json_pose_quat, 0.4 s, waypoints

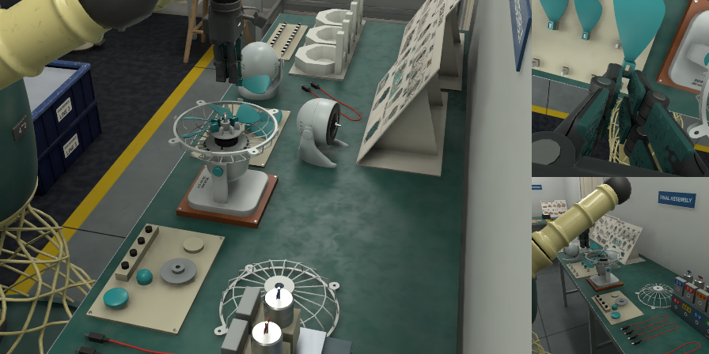R 573 263 198, 0 0 -100, -12 -99 0, 10. Base. Camera 858 -1042 844, -13 81 -57, 99 15 -1
{"arm": {"position": [0.573, 0.263, 0.198], "rotation": [0.001, -0.998, 0.058, -0.002], "gripper": 0.010}, "base": [0.000, 0.000, 0.000]}

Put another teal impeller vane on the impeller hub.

{"arm": {"position": [0.585, 0.198, 0.242], "rotation": [0.001, -1.000, 0.017, -0.001], "gripper": 0.005}}
